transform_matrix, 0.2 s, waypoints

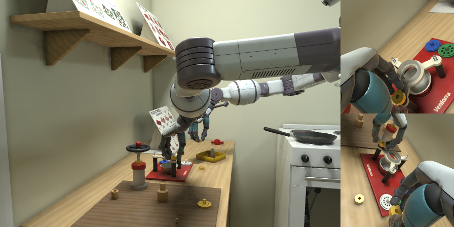R 685 -349 145, 0 0 -100, 61 79 0, 17, tips 21 39 153, 33 77 154, 9 76 154. L 730 -76 115, -1 -1 -100, -98 22 1, 32, tips 21 -31 153, 34 -84 155, 9 -84 154. Base. Camera 282 1089 457, 37 -92 -12, -93 -37 -1
right matrix: -0.793 0.609 0.002 0.685 0.609 0.793 0.000 -0.349 -0.002 0.001 -1.000 0.145; gripper: 0.017; thumb: 0.021 0.039 0.153; index: 0.033 0.077 0.154; middle: 0.009 0.076 0.154
left matrix: -0.220 -0.975 -0.010 0.730 -0.975 0.221 -0.008 -0.076 0.010 0.008 -1.000 0.115; gripper: 0.032; thumb: 0.021 -0.031 0.153; index: 0.034 -0.084 0.155; middle: 0.009 -0.084 0.154
base: 0.000 0.000 0.000

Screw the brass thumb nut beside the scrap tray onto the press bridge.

right matrix: -0.793 0.609 0.002 0.685 0.609 0.793 0.001 -0.349 -0.001 0.002 -1.000 0.144; gripper: 0.002; thumb: 0.023 0.052 0.150; index: 0.033 0.069 0.152; middle: 0.009 0.070 0.152
left matrix: 0.196 -0.981 -0.003 0.730 -0.981 -0.196 0.003 -0.077 -0.003 0.002 -1.000 0.115
